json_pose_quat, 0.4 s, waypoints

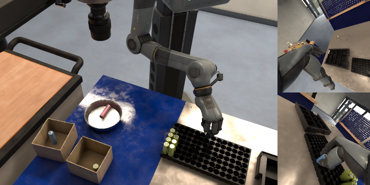R 547 -169 62, 14 -1 -99, 99 -7 14, 11, tips 16 32 124, 25 60 125, 6 59 125, -13 40 66. L 606 -1 479, 0 0 -100, -100 0 0, 96, tips 17 13 122, 29 -106 123, 6 -107 125, -18 -107 121. Camera 993 -623 841, -65 25 -71, 35 94 1
{"right": {"position": [0.547, -0.169, 0.062], "rotation": [0.052, 0.730, 0.680, 0.046], "gripper": 0.011, "thumb": [0.016, 0.032, 0.124], "index": [0.025, 0.060, 0.125], "middle": [0.006, 0.059, 0.125], "ring": [-0.013, 0.040, 0.066]}, "left": {"position": [0.606, -0.001, 0.479], "rotation": [0.000, -0.707, 0.707, 0.000], "gripper": 0.096, "thumb": [0.017, 0.013, 0.122], "index": [0.029, -0.106, 0.123], "middle": [0.006, -0.107, 0.125], "ring": [-0.018, -0.107, 0.121]}}

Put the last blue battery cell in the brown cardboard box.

{"right": {"position": [0.547, -0.169, 0.064], "gripper": 0.000, "thumb": [0.019, 0.052, 0.118], "index": [0.024, 0.050, 0.121], "middle": [0.006, 0.049, 0.120], "ring": [-0.013, 0.041, 0.061]}}
